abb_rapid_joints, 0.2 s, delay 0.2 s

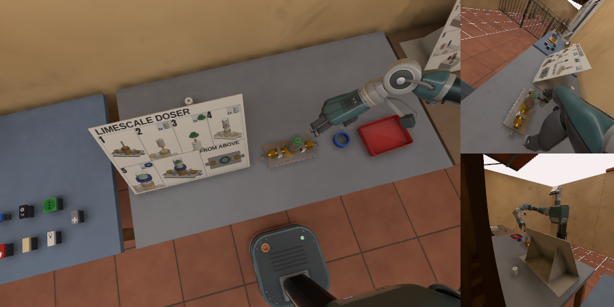R joints 109 47 -119 96 -43 55 120, 508 -98 170, -7 0 -100, 1 100 0, 68, tips 15 5 124, 23 88 125, 6 88 126, -10 40 66, -22 39 60. Torso joints 713. Base. Camera 324 248 832, 27 -5 -96, -24 -97 -1
MoveAbsJ [109.5,46.6,-118.9,95.6,-43.0,54.6,120.2], vmax, fine, tool0;
g_MoveTo 67.9;
Set_thumb [15.1,5.3,124.4];
Set_index [23.2,88.2,125.2];
Set_middle [6.3,88.3,125.6];
Set_ring [-10.1,39.9,65.8];
Set_little [-21.6,39.0,59.6];
Set_torso [712.6];
Set_base [0.0,0.0,0.0];

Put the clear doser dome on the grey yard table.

MoveAbsJ [111.4,39.8,-119.7,98.5,-44.6,46.5,125.3], vmax, fine, tool0;
g_MoveTo 65.3;
Set_thumb [15.2,6.6,124.4];
Set_index [24.2,87.2,125.2];
Set_middle [6.3,86.3,124.6];
Set_ring [-10.2,40.6,64.9];
Set_little [-20.6,39.0,59.6];
Set_torso [711.7];
Set_base [0.1,-0.1,0.0];
